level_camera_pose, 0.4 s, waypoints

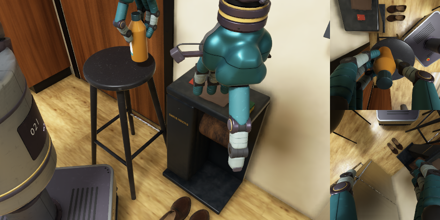R 130 453 459, 0 100 0, -9 0 100, 202, tips 0 -119 232, 37 116 235, 0 116 235, -37 116 235. L -117 532 1032, 1 100 -1, -64 0 -77, 64, tips 0 45 232, 37 -29 234, 0 -47 235, -37 -29 234. Camera 781, -1 68 73, 100 1 0
R532613365500600500491500600202t500500500i500500500m500500500r500500500 L471633508501600499436500423064t500500500i500500500m500500500r500500500

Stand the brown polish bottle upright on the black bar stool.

L441633519500600499436500423050t500482495i500509497m500511498r500509497
